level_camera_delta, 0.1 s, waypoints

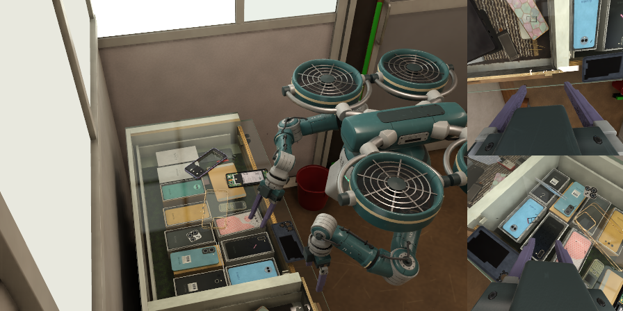R 80 1263 1031, -38 84 -39, -72 0 70, 42. L 240 1228 791, 0 100 0, -22 0 98, 80. Camera 1305, 0 68 73, 100 0 0

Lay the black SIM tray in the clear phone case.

R496493486498495502500 L500500500
